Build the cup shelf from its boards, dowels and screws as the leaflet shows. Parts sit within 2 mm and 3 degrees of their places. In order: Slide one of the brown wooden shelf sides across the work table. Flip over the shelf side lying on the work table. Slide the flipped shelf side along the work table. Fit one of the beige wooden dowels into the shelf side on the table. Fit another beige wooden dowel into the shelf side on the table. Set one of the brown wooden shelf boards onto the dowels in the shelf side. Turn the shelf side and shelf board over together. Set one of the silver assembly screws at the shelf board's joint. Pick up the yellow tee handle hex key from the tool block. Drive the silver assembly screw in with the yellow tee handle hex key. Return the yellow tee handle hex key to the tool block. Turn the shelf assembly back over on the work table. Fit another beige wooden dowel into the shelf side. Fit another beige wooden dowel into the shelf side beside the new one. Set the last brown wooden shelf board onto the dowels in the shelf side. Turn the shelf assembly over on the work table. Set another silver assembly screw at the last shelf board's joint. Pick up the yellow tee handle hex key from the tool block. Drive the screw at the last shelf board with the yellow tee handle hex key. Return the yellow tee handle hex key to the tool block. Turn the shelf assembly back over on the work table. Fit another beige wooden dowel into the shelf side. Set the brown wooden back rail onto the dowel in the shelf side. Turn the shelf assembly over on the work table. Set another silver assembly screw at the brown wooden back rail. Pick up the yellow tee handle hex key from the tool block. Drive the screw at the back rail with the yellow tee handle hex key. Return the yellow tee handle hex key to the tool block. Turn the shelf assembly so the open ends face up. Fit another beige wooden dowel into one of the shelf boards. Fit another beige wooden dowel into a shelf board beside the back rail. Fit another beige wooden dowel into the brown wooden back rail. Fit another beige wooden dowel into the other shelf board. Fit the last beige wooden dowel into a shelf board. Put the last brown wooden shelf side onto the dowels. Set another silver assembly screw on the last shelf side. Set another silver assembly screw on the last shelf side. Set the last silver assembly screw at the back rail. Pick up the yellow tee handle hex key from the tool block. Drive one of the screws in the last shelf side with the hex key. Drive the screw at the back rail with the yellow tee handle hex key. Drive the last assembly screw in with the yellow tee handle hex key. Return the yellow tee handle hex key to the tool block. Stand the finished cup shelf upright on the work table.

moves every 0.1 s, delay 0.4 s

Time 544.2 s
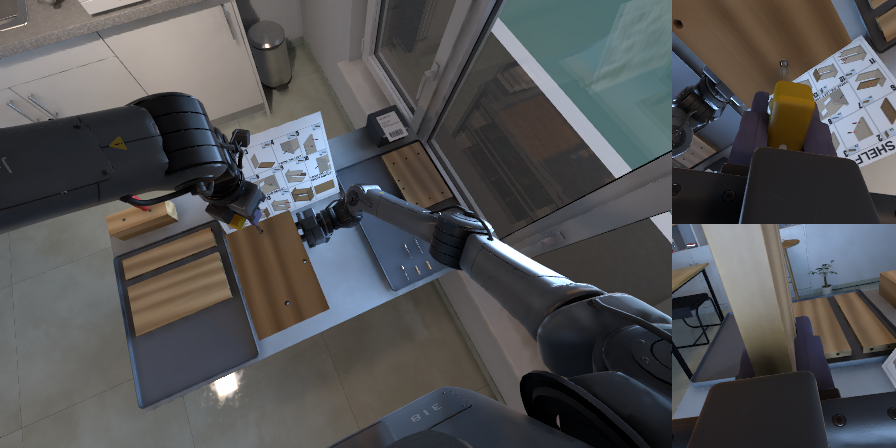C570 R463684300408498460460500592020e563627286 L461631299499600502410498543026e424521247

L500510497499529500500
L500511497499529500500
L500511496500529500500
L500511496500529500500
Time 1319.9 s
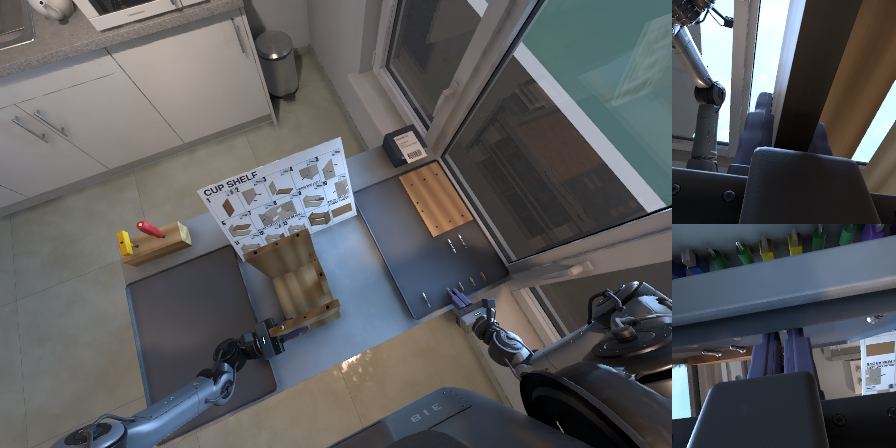C571 R591736275470564570408500460007e625625254 L479708253592499540460500592021e404632201

R500499501
R499495501
R498490502
R496484504500501501500
R492479509499501502500
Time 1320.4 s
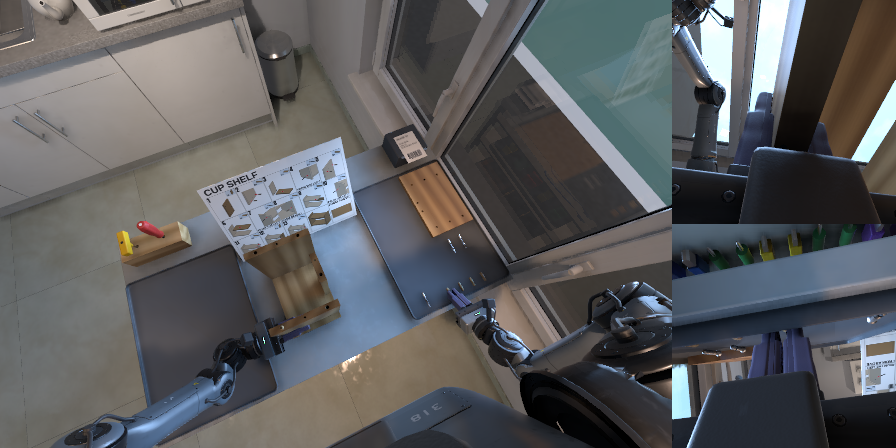C571 R591736275469564570408500460006e625625254 L479708253592499540460500592021e404632201

R483482517498501505500
R474487526498501508500
R467490530498501510500
R465490533497501511500
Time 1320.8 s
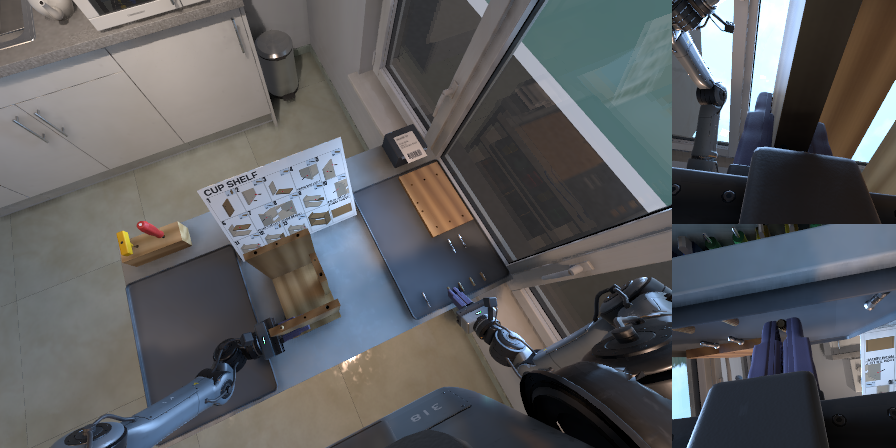C571 R590731276470564571408500461006e627622256 L479708253592499540460500592021e404632201

R465489533496502511500
R465488533496502511500e496493518
R464486530496501511500
R462483529496500511500
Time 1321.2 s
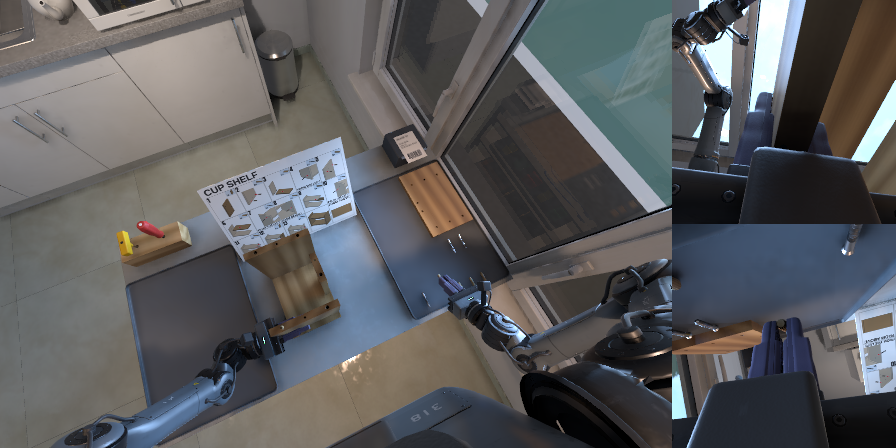C571 R580725286464563569408489462006e629616263 L479708253592499540460500592021e404632201

R463480527496500511500
R464479526495499511500
R464479524495499510500
R463478522495499510500
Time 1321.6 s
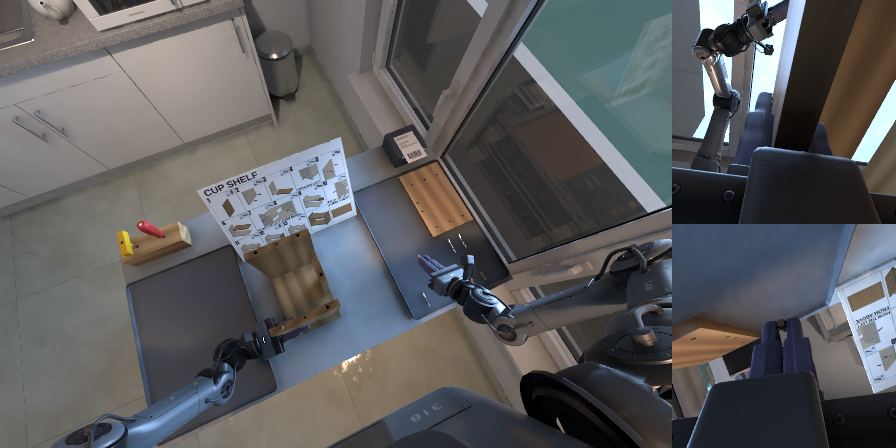C571 R564719301456560567410471466006e628613270 L479708253592499540460500592021e405632201

R463475518494498511500
R464472516494498510500
R464471516494498510500e497490514
R463471515494497510500
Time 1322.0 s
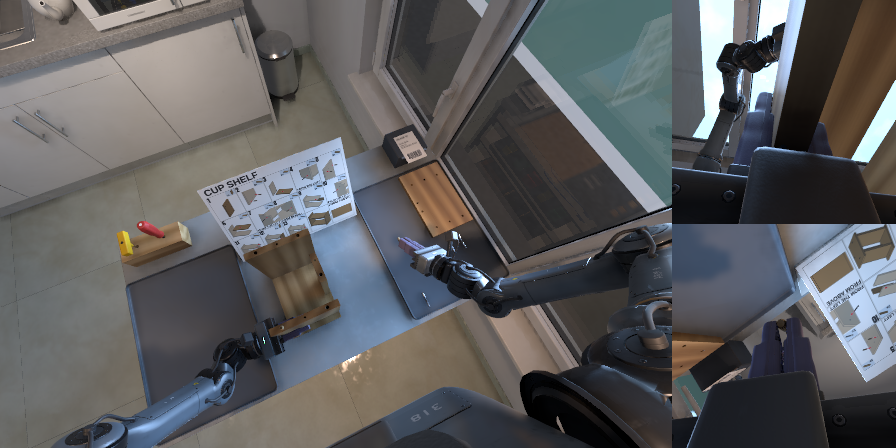C571 R548711312446556562417455468006e627610276 L479708253592499540460500592021e405632200

R464469513493496509500
R466468509492496509500
R466467507492496509500
R466466504492495509500
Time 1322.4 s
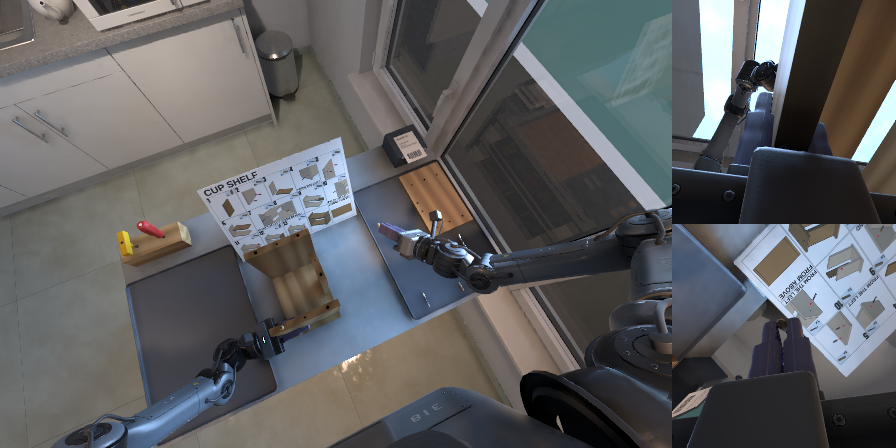C571 R531699320436552556426439471006e626606281 L479708253592499540460500592021e405632201

R466464501491495508500
R467463497490494507500
R468463492489493506500
R472466490489493505500
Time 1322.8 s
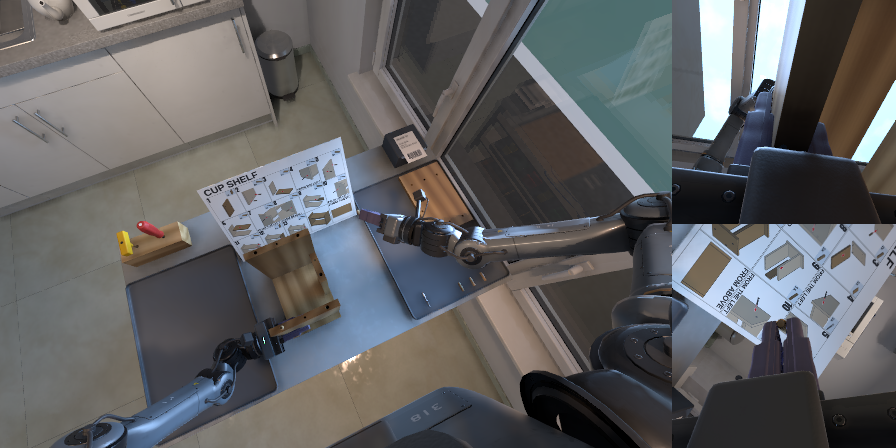C571 R515684324425548546437426475006e625602286 L479708253592499540460500592021e404632201

R483479494494496503500
R494493498
hold
hold
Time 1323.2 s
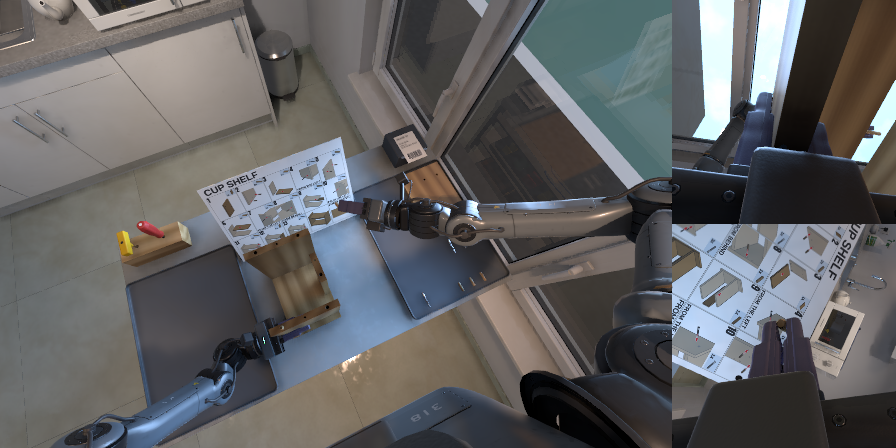C571 R501668323417545532448417482006e623598290 L479708253592499540460500592021e404632201

hold
hold
hold
R501500501
hold
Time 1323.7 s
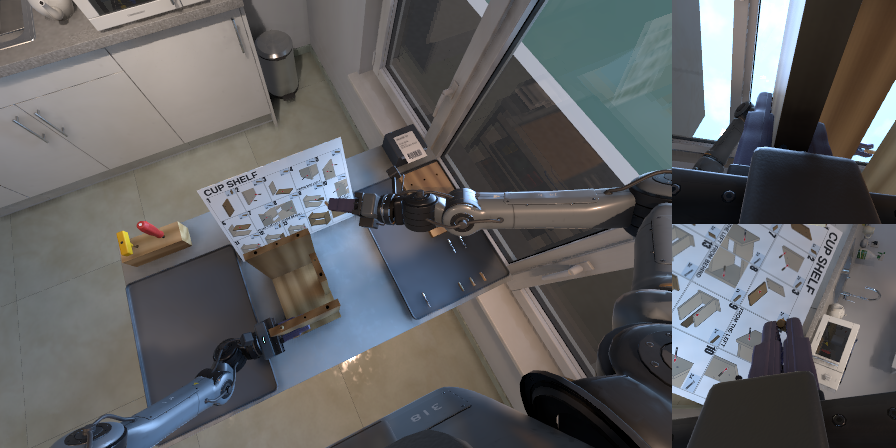C571 R496663321415545527450415485006e622597292 L479708253592499540460500592021e404632201

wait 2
R489486492494497501500e497493507
R479473483489493502500
R477468479487492501500
R480470475485492500500
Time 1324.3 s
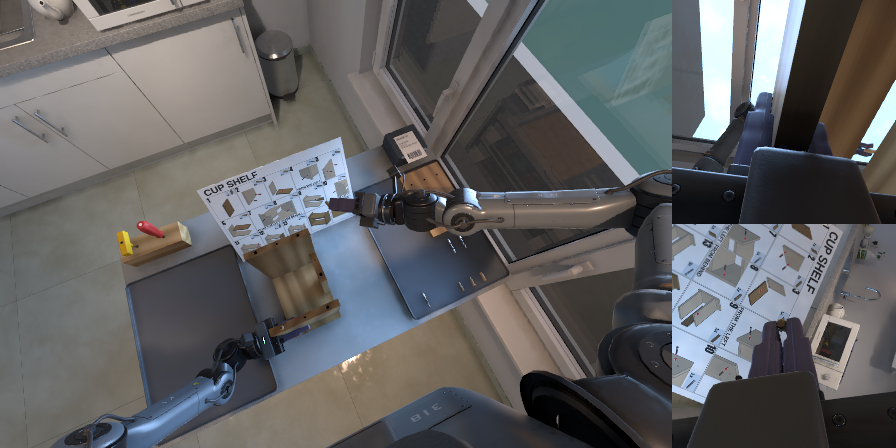C571 R497663321415545527450415485006e622597292 L479708253592499540460500592021e404632201

R484473474485492498500
R487477472486493496500
R491483471486493494500
R495487471486494492500
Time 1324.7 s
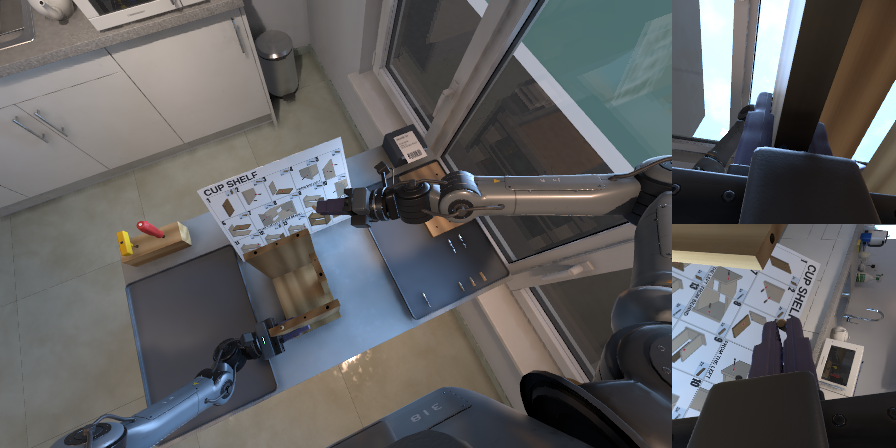C571 R488652313412546511453412495006e620593295 L479708253592499540460500592021e404632201

R499491472486495491500
R501495473487495491500
R503497475487496490500
R505498476488497488500e486492511
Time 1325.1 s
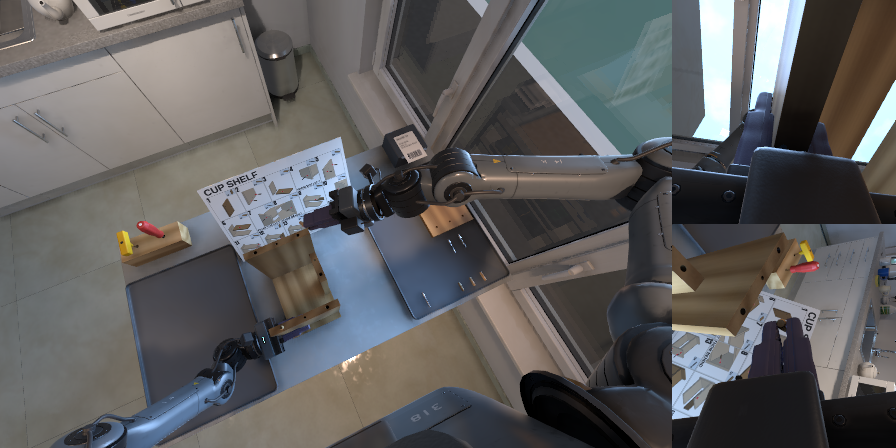C571 R484643301415553491447416509006e616590300 L479708253592499540460500592021e404632201

R506500478489498487500
R507501479489499487500
R509503480489499487500
R509504480490499487500
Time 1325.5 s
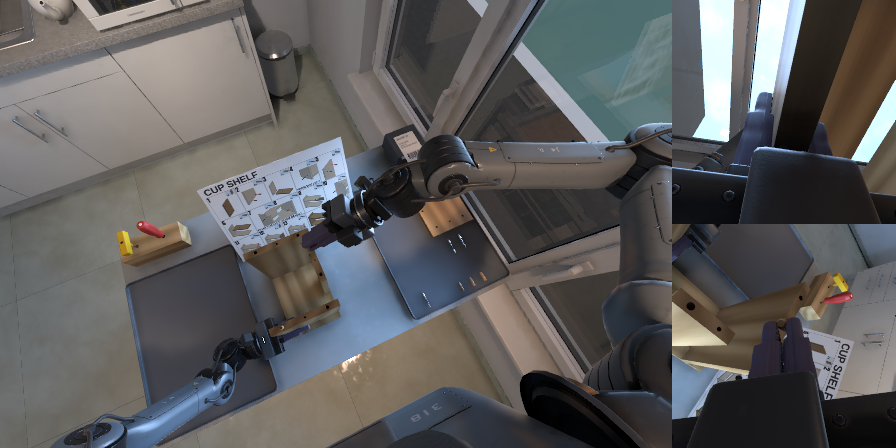C571 R484641289425561474434428521006e611588304 L479708253592499540460500592021e404632201

R509505481490500487500
R509504481490501486500
R509504482491501486500
R510505483492501486500
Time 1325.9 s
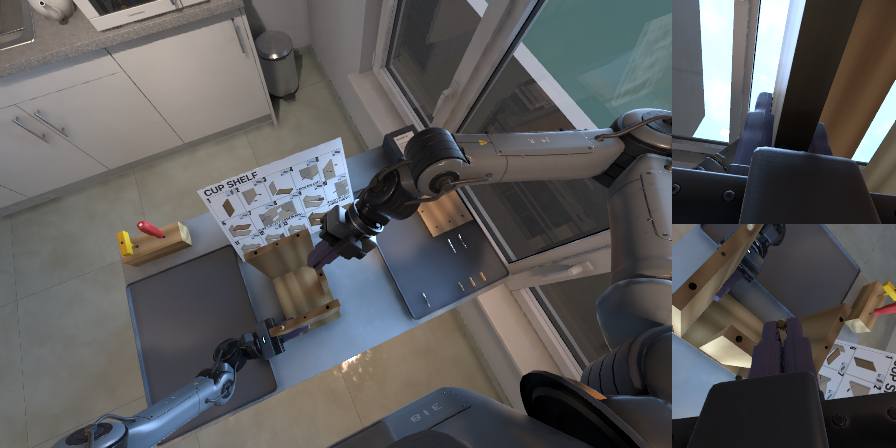C571 R488642279439569462421447531006e606586308 L479708253592499540460500592021e405632201

R510505483491502485500
R509505484492502485500
R508506485493502487500
R506509487494502489500
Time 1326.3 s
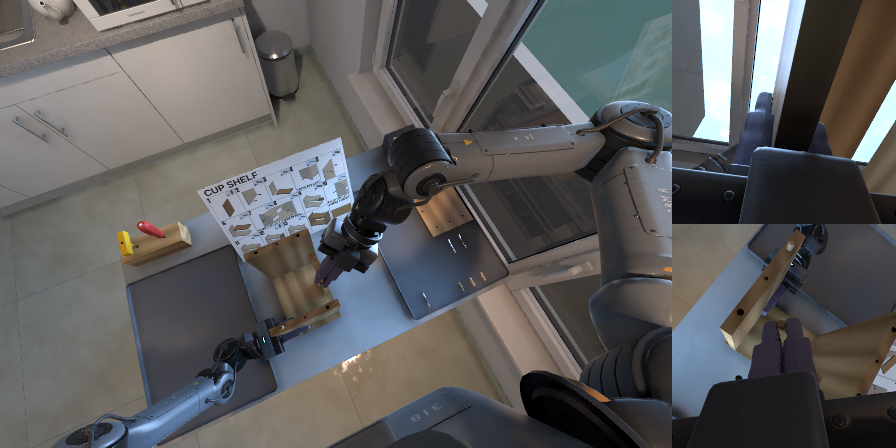C571 R492644271453574452413470538006e599586311 L479708253592499540460500592021e405632201

R502515491496501492500e486505503
R497519495498500496500
R496517498
R498513499
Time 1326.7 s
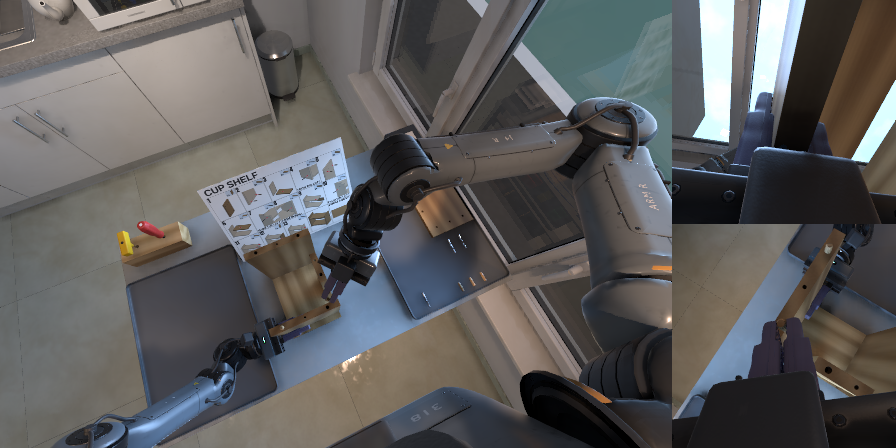C571 R496646264467577445410493544006e592587314 L479708253592499540460500592021e405632201

R499509499500500500500
R499506500
hold
hold
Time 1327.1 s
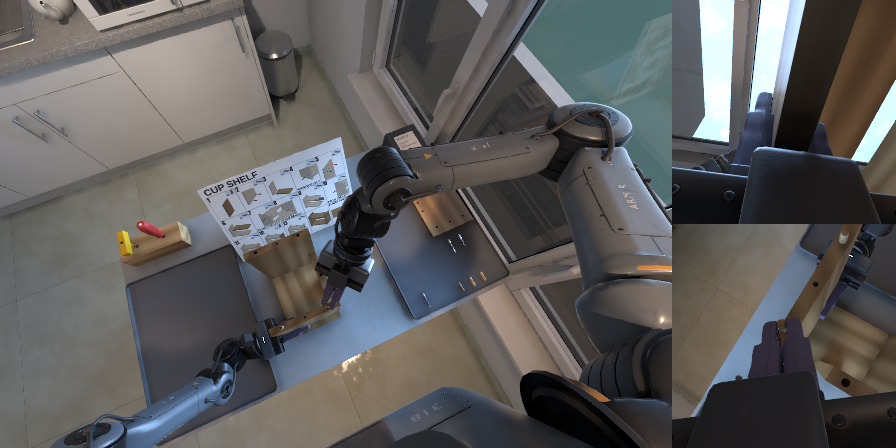C571 R495653262472577443410500544006e587590314 L479708253592499540460500592021e404632201

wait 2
R500500501500500499500
R500501501499500498500
R500501501499500498500
R500500501499500498500
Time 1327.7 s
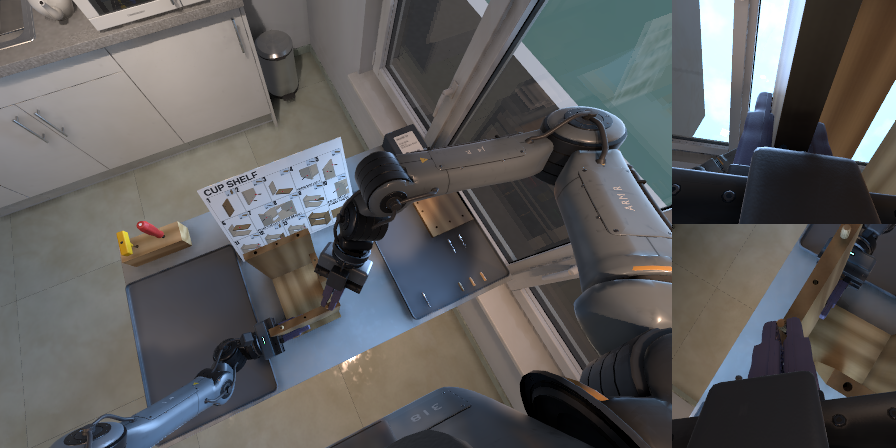C571 R495656261472577443410500544006e587591314 L479708253592499540460500592021e404632201

R500500501499500498500
R501501500499500498500
R501500500
R500500501500500499500
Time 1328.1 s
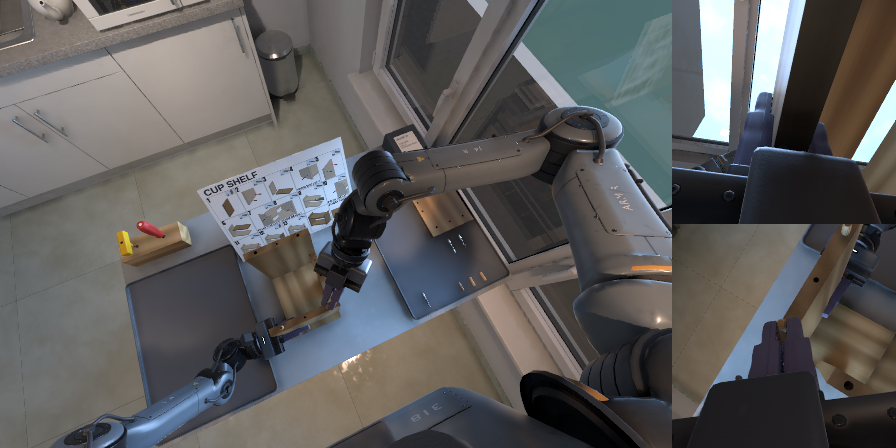C571 R495656262474577442410503544006e586591314 L479708253592499540460500592021e404632201

hold
hold
R500501500
R500502500
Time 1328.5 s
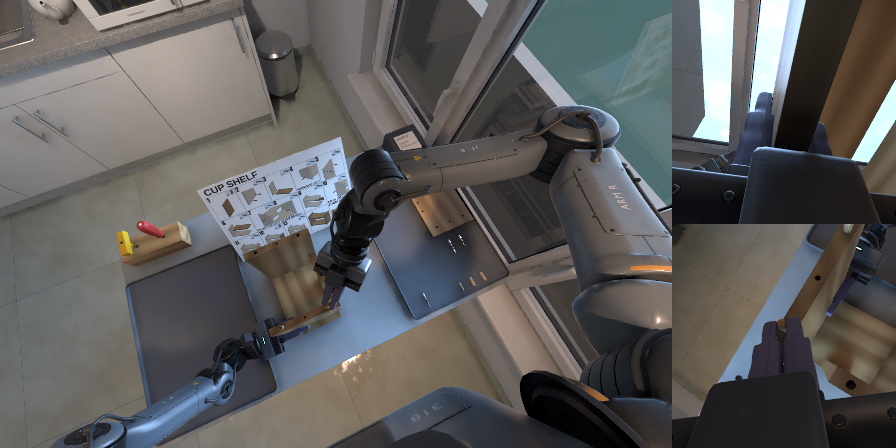C571 R496656262475577441410505544006e585591314 L479708253592499540460500592021e404632201

R500502500
hold
R500502500
hold
R500502501
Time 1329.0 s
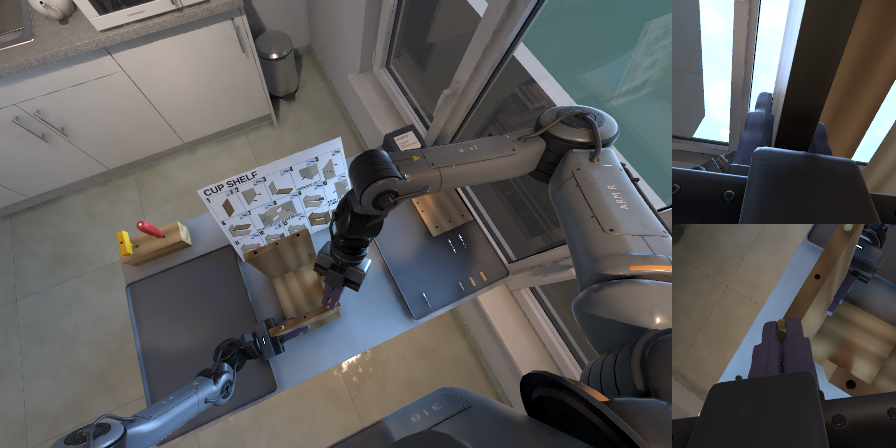C571 R496657262476577441410506544006e584591314 L479708253592499540460500592021e404632201

R500502501
R500503501
R500503501
R500503501
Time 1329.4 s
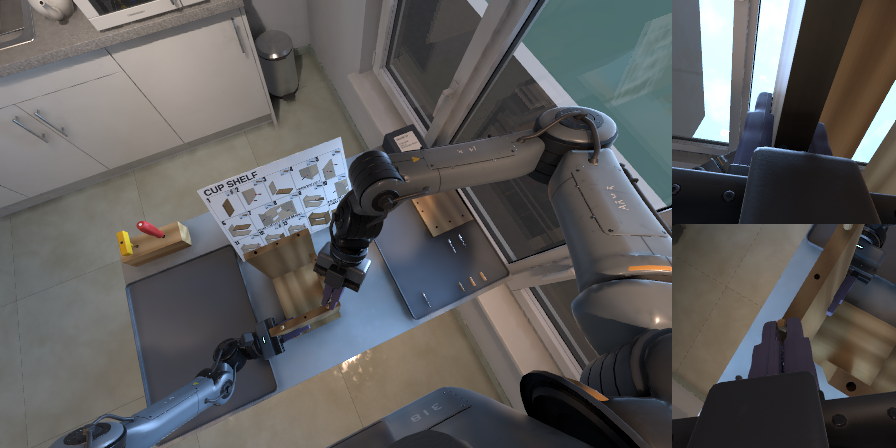C571 R496657262476577441410506544006e584592314 L479708253592499540460500592021e404632201

R501504501
R501504501
R501505501
hold
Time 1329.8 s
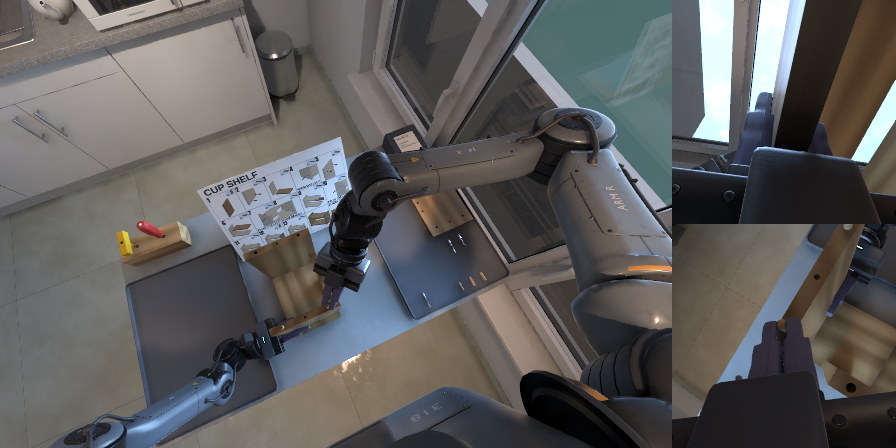C571 R495658262476577440410506544006e584592314 L479708253592499540460500592021e404632201

R501505501
hold
R501505502
hold
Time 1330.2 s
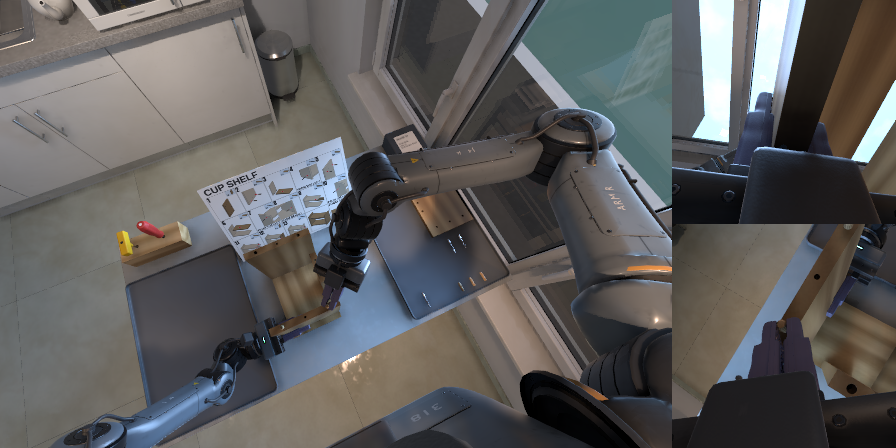C571 R495658261475576440410505544006e584592314 L479708253592499540460500592021e404632201

hold
R500500501501500500500
hold
hold
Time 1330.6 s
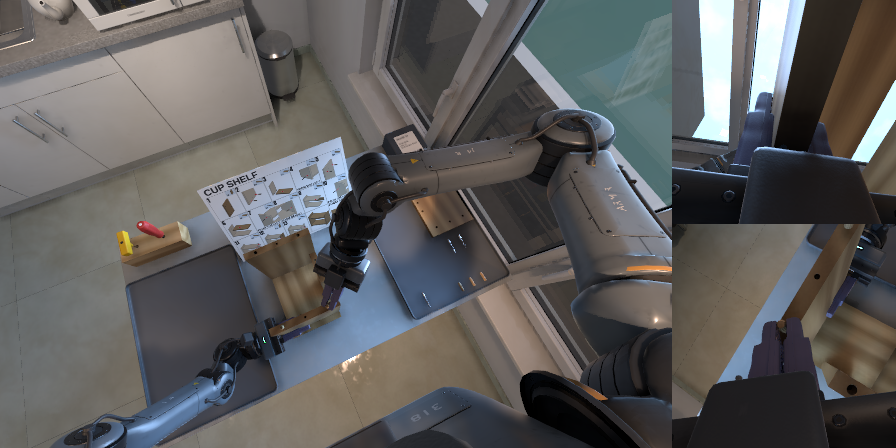C571 R495659262475576440410505544006e584593314 L479708254592499540460500592021e404632201

R500500501
hold
hold
hold
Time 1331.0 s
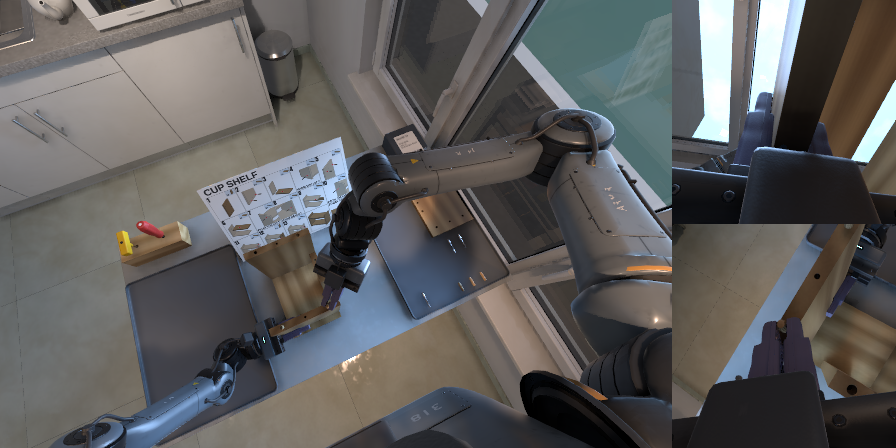C571 R495658261475576440410505544006e584593314 L479707254591499540460500591021e404632201

R500500500500500500500
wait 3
R500500501500500500510
R500500501500500499500
R501501502
R501501502501501499500
hold
hold
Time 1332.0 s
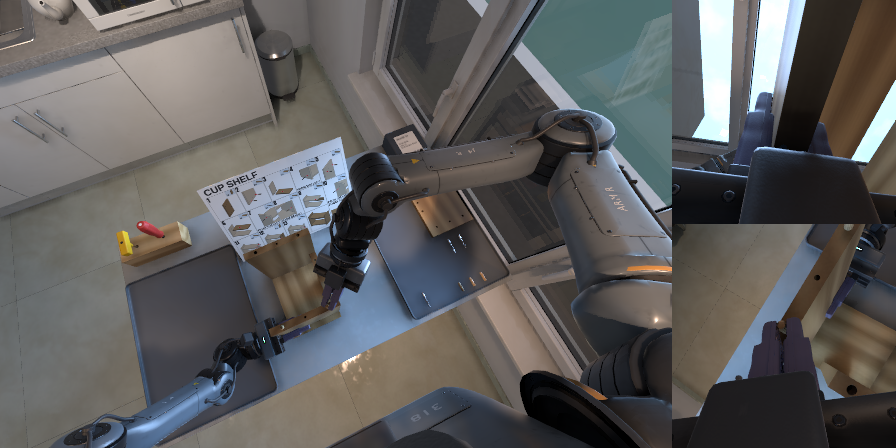C571 R495658261475576440410505544006e585593314 L479708254591499540460500591021e404632201

hold
R499499500
hold
R500498501
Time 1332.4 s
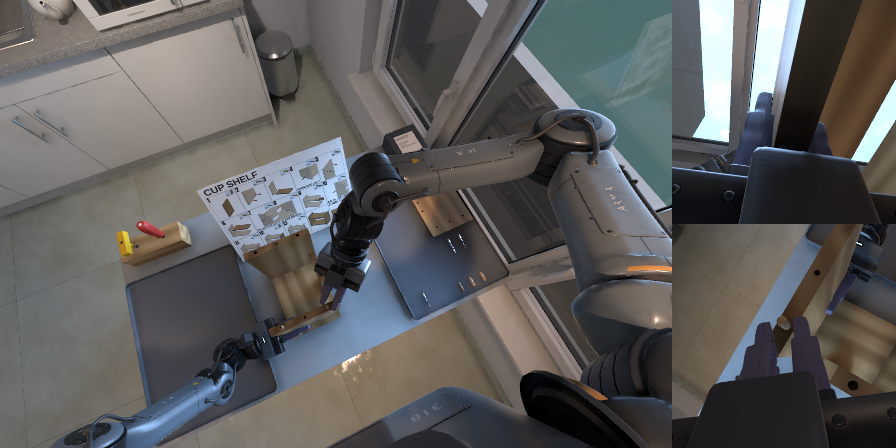C571 R496658262475577441411505545016e585593314 L479708253592498540460500592021e404632201

R501496502500500500484
R501493503503500499500
R501491503507500497500
R499492499511499496500
R498495496514499495500
